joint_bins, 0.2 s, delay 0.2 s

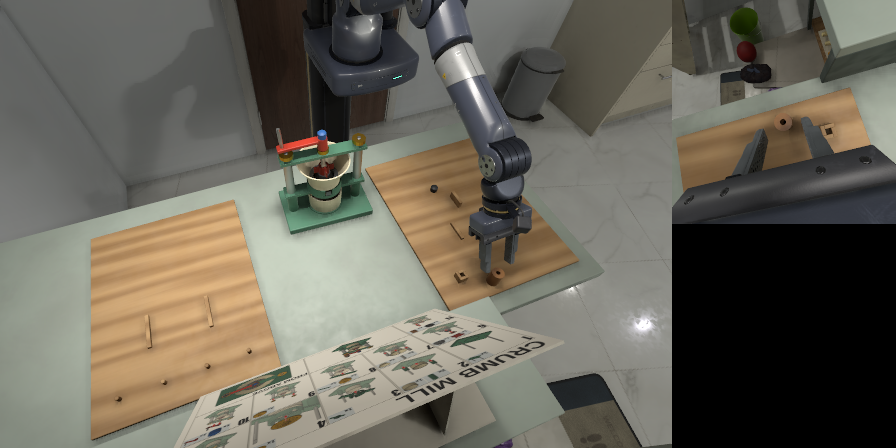R joints 0 76 36 -1 41 1, 810 -2 908, 46 -1 -89, -1 -100 0, 49. Torso joints 584. Base. Camera 1036 -458 1582, -53 22 -82, 37 93 0

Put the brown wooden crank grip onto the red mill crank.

128 138 116 127 131 128 89 128 128 128 128
